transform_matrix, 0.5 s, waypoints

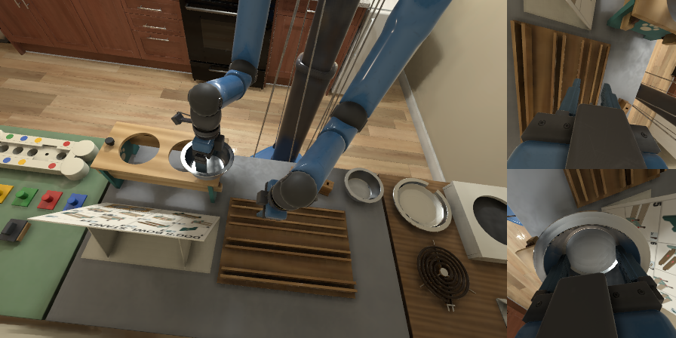R 538 -151 228, 15 2 -99, 97 21 15, 86. L 577 56 197, -10 -28 -95, -92 -33 19, 41. Base. Camera 843 95 833, -49 -16 -86, -43 90 8
right matrix: -0.212 0.965 0.153 0.538 0.977 0.212 0.017 -0.151 -0.016 0.153 -0.988 0.228; gripper: 0.086
left matrix: 0.373 -0.923 -0.097 0.577 -0.899 -0.333 -0.285 0.056 0.230 0.193 -0.954 0.197; gripper: 0.041
base: 0.000 0.000 0.000

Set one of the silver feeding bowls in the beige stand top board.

right matrix: -0.208 0.970 0.125 0.565 0.978 0.208 0.007 -0.269 -0.019 0.124 -0.992 0.228; gripper: 0.094
left matrix: 0.373 -0.923 -0.097 0.577 -0.899 -0.333 -0.284 0.056 0.230 0.194 -0.954 0.197
